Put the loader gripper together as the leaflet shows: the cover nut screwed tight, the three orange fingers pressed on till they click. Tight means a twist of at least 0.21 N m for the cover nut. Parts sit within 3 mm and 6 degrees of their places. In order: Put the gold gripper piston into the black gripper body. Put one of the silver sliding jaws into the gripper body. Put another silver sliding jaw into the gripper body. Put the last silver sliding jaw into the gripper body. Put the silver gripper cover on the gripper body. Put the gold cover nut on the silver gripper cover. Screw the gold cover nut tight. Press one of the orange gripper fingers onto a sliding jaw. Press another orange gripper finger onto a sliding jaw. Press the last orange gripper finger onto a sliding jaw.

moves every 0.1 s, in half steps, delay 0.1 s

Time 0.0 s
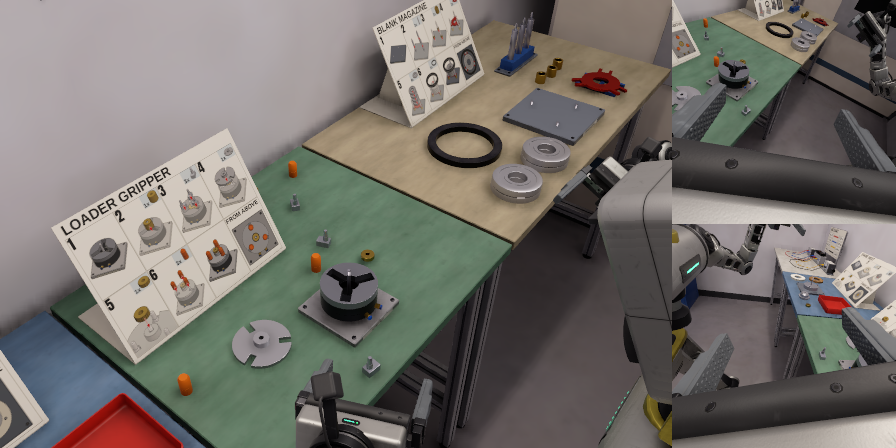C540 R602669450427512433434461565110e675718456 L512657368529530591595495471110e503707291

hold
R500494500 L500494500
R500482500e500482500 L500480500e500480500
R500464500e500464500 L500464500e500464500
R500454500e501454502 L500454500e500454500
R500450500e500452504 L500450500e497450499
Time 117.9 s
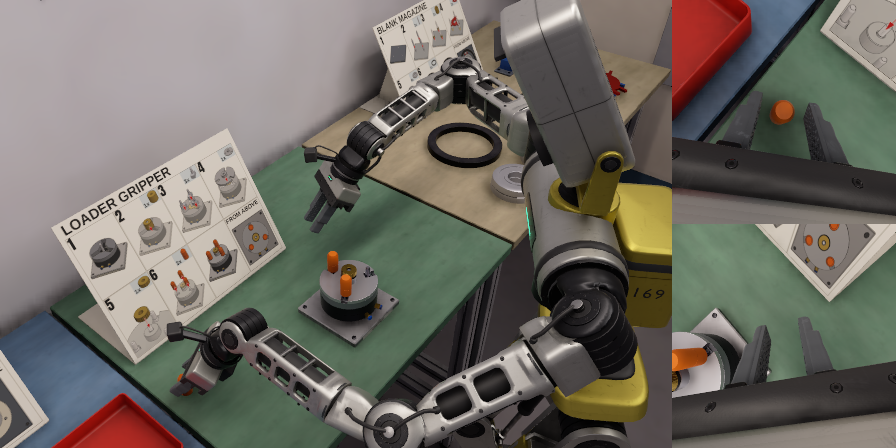C540 R487717509448583481466500594029e568665568 L429738426439578515523499597044e522700376

L500500500500500500460
L500500500500500500460
L500500500500500500490
L500496500500500500490
L504478503500500500490
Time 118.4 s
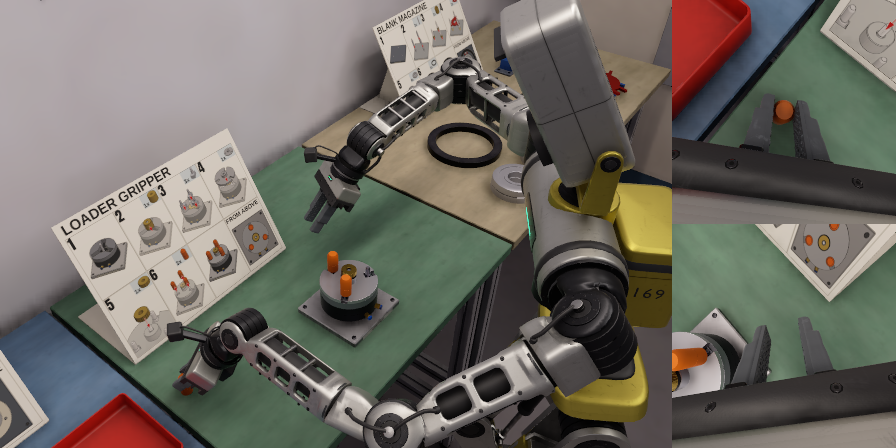C540 R487717509448583481466500594029e568665568 L429738427439578515523499597020e522700376

L511456508500504500500
L529438521500512500500
L548432536500518500500
L559436546500522500500
L568444551499522498500e503500492
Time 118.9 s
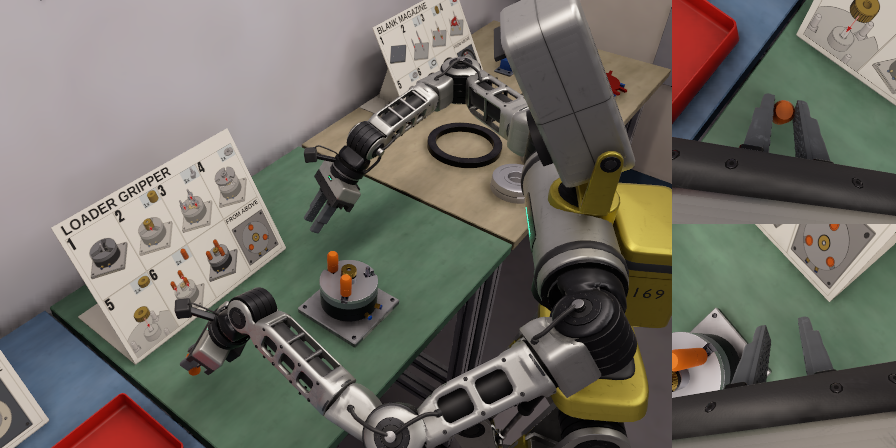C540 R487717509448583481466500594029e568665568 L436726431440577520530500595020e521698373

L573450555499520498500
L576456558500518500500
L579462559500518500500
L579468559501518497500
L580470560501518497500
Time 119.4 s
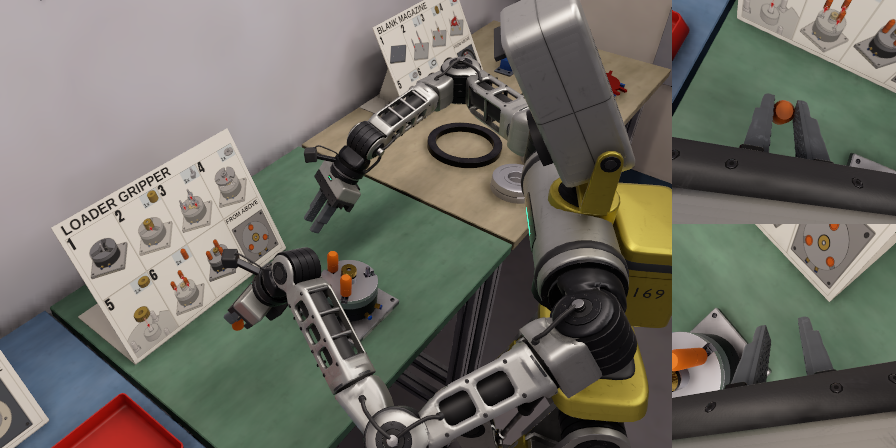C540 R487717509448583481466500594029e568665568 L456712445444577530548500588020e521697372

L583472561500516500500
L583476561500516500500
L583482561500518500500
L583486561499518498500
L584490560499518498500
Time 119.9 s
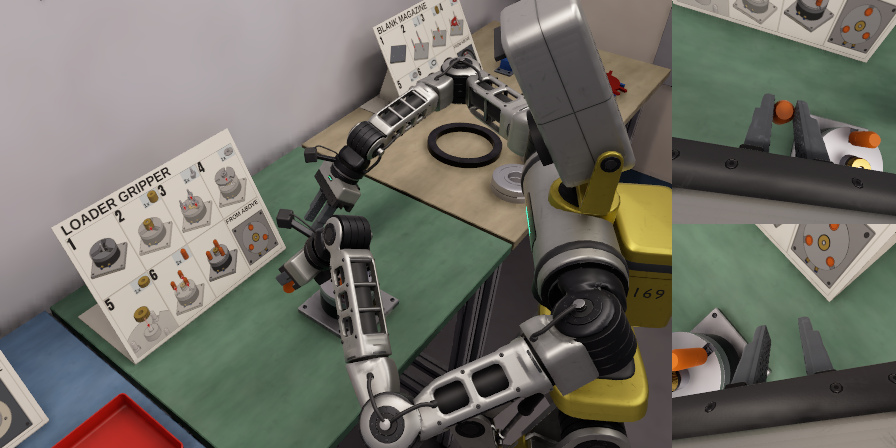C540 R487717509448583481466500594029e568665568 L479705461450577539561500579020e520697378

L585494562500520500500
L583500561500520500500
L577508555500522500500
L567516549502522499500
L550522537502514499500
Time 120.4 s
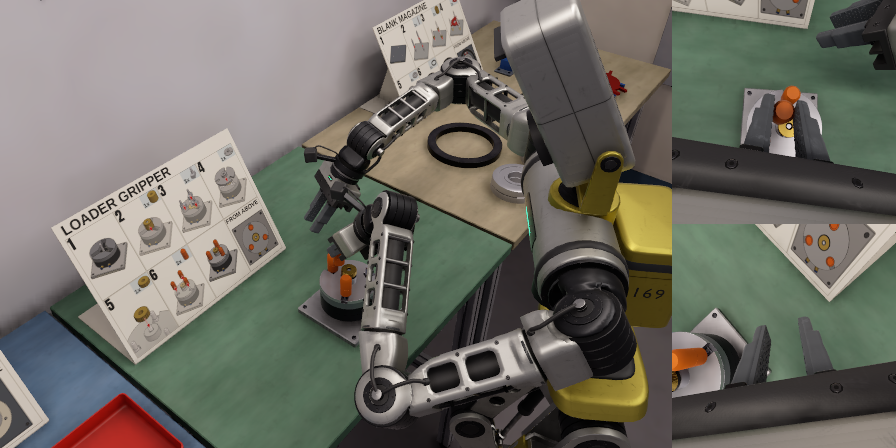C540 R487717509448583481466500594029e568665568 L502704477458578547575500566020e519699390

L532524524
L517514512
L506506504
hold
L500500500
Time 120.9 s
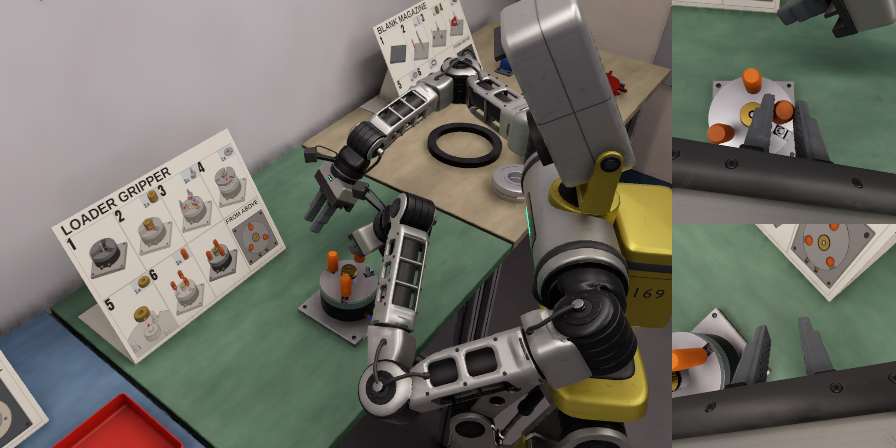C540 R487717509448583481466500594029e568665568 L510709483461577550579500562020e521701394

L502500499
L514504493
L525512487
L520512490
L509510495
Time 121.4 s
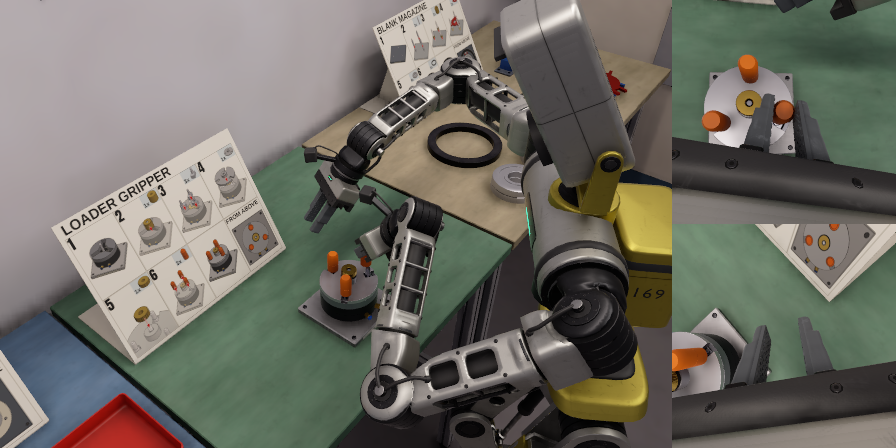C540 R487717509448583481466500594029e568665568 L514711481461577550579500562020e522703393

L504512498499502498500
L502514499
L500518500500500500500
L500522500
L500524500
